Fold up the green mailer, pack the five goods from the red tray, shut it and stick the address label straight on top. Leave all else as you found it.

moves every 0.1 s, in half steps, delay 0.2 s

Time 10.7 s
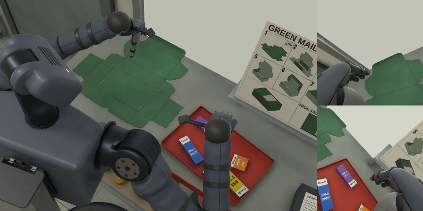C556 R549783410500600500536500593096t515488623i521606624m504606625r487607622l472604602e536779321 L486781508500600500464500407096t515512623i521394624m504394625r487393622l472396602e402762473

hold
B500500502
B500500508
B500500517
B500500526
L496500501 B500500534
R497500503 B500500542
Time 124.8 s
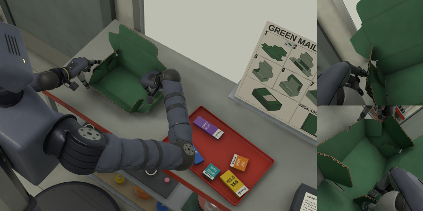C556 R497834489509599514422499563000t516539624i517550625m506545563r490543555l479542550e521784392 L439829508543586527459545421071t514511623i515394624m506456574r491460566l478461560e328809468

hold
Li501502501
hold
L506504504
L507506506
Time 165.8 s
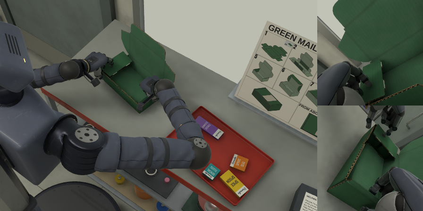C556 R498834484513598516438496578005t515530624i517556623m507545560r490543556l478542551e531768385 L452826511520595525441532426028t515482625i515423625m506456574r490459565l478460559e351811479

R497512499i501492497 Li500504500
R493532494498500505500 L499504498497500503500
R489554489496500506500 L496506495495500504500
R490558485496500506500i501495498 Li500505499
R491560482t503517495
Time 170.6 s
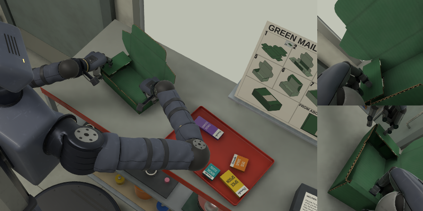C556 R497835483512598514439497579006t513528625i517551622m506545559r490543556l478542551e531769385 L451825510518595524441530425027t515483625i515424626m506456574r490460566l479461560e351811480

R500502494492504497500t503517495
R499504498497502497500t503514496i501493497
R499512498t502513496 Li500501500
R501520497
R501528497i501495498 Li500500499
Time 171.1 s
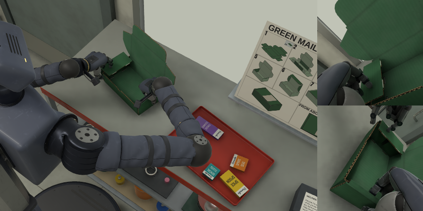C556 R497834480517598505440506580003t514532624i517554623m507546560r490543556l478542551e531767387 L452825510518596523441530425027t515483625i515426626m506456574r490460566l479461560e351811480

R501536497
R502540495t503515496i501497499
R502542495i500498499
R502546493 Li500501500
R501548491
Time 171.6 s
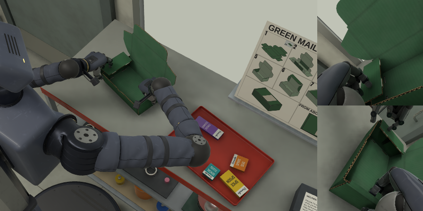C556 R497835481517598507441505580003t514530624i517551622m507545558r490543556l478542551e531767388 L451825509518596523441530425027t515483625i515424625m506456574r490460566l479461560e351811480

R501548491
hold
Li500501501
hold
R501546491498500505500
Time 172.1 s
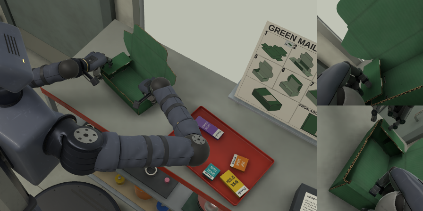C556 R497835481518598506441506580004t514528625i517551621m506544556r490543556l478542551e530768389 L451825509518595523441530425027t515483625i515424625m506456574r490460566l479461560e351811480

hold
L504504505498502501500t500502500i500498500
L500504506499512503500i500497500
L497506508497524503500
L493508509497530503500t500504500i501495500
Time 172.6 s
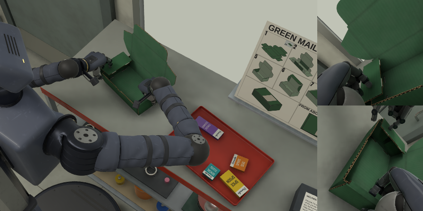C556 R497836482518598506441506580004t514528625i517550621m506544556r490543556l478542551e530768389 L451824509519596523440529426028t515483625i515424626m506456574r490460566l479461560e351811480

L493508509496530501500t500503500
L494508507496530501500t500505499i501494499
L494508507497530503500i500495499
L493508509497530503500t500505500i500495500
L493506509495530504500t500505500i500496500
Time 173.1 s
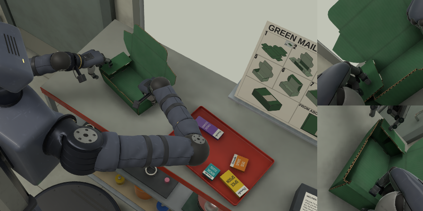C556 R496836482518598506441506580004t514528625i517550621m506544556r490543556l478542551e530768389 L448825510522596516422527444037t515488624i515415625m506456574r490460566l479461560e341804487

L495506510497532503500
L497506514497536503500t500503500i501498500
L498506518497538503500
L501506519499538503500t500502500
L502506516498538501500
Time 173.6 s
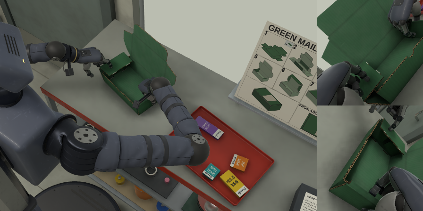C556 R496836482519598506441506580004t514528625i517550621m506544556r490543556l478542551e530768389 L445826512523597508408524470047t515494624i515408625m506456574r490460566l479461560e333793496

L502506516496538501500i500502501
L505506517498538501500i500503501
L505506517497538499500i500504501
L505506517497538499500i500504500
L507508519497538499500i500504500
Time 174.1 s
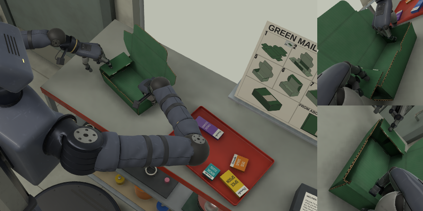C556 R496836482519598506441506580004t514528625i517550621m506544556r490543556l478542551e530768389 L445826515525597499403525504048t515495624i515408625m506456574r490460566l479461560e332781505

L509508518497538497500t500494500i500506500r500500499l500500499
L511508517496538495500t500486500i501513501m500500497r500500497l500500498
L513508516496538495500t501479499i502521500l501500497
L516508513496538495500t500503500i501503500m500500501r500500501l500500501
L519510514497538497500
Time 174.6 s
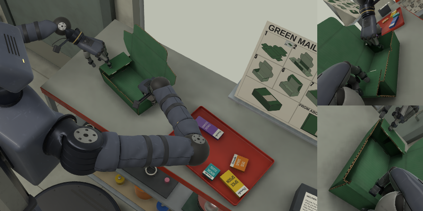C556 R496836482519598506441506580004t514528625i517550621m506544556r490543556l478542551e530768389 L446826519527595488411530535037t515487624i514412625m506456573r490460564l479461558e339781508

L522514513496536495500t499504500i500502499
L532510505494522491500t500497500i500505500
L542508496492508490500t500496500
L547510494t501500500i500502500
L550510495501500502500t500493499i500508500m500500499r500500499l500500499
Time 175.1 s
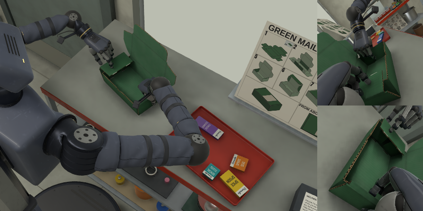C556 R496836482519598506441506580004t514528625i517550621m506544556r490543556l478542551e530768389 L451826520530592476427538556034t515486624i515418625m506456574r490460566l478461560e354785509

L552510495506500509500t501481497i501518498m500500497r500500497l501500497
L551510493507500512500t502471493i503529494
L536510499506498509500t500502500i499500500m500500501r500500501l500500501
L520510501t499506501l500500502
Lt499511502i498487502
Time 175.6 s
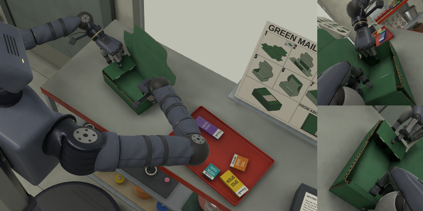C556 R496836482519598506441506580004t514528625i517550621m506544556r490543556l478542551e530768389 L462827518527594478426535557015t516475623i517433624m506456572r490460563l479461557e365785509

Lt499507501i499492501
Lt500501500
Lt500498500
L504506505i500501500
L504506505
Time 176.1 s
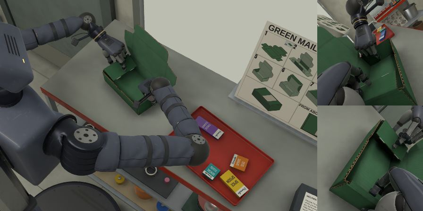C556 R497836481518598506441506580004t514528625i517550621m506544555r490543556l478542551e530768389 L463827518527594479425534557033t515486625i515419626m506456574r490460566l479461559e366785509

L504506505i500502500
Lt500497499i500502499
L504506505t500492499i501507499m500500498r500500499l500500499
Lm500500497r500500498l500499498
Lt500493499i501507499m500500497r500500497
